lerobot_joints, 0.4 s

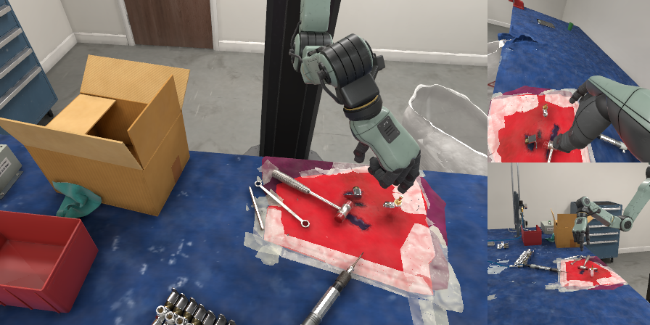R joints -5 29 93 30 -101 -29, 641 165 178, -19 7 -98, 66 75 -7, 57, tips 19 6 149, 20 111 150, 8 53 90, -13 48 80. Torso joints 709. Camera 1124 -67 681, -68 -8 -73, -12 99 0
{"j1.pos": -4.5, "j2.pos": 28.7, "j3.pos": 93.0, "j4.pos": 30.0, "j5.pos": -101.1, "j6.pos": -29.0, "grip.pos": 49, "thumb_x.pos": 19.4, "thumb_y.pos": 5.9, "thumb_z.pos": 149.2, "index_x.pos": 19.5, "index_y.pos": 110.8, "index_z.pos": 150.4, "middle_x.pos": 7.8, "middle_y.pos": 52.7, "middle_z.pos": 89.8, "ring_x.pos": -13.2, "ring_y.pos": 48.4, "ring_z.pos": 79.8, "t1.pos": 709.2}

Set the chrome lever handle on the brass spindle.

{"j1.pos": -3.2, "j2.pos": 30.1, "j3.pos": 85.4, "j4.pos": 36.6, "j5.pos": -104.0, "j6.pos": -41.3, "grip.pos": 41, "thumb_x.pos": 19.4, "thumb_y.pos": 10.8, "thumb_z.pos": 148.7, "index_x.pos": 19.5, "index_y.pos": 100.8, "index_z.pos": 150.1, "middle_x.pos": 7.8, "middle_y.pos": 52.3, "middle_z.pos": 89.8, "ring_x.pos": -13.2, "ring_y.pos": 48.4, "ring_z.pos": 79.5, "t1.pos": 709.2}
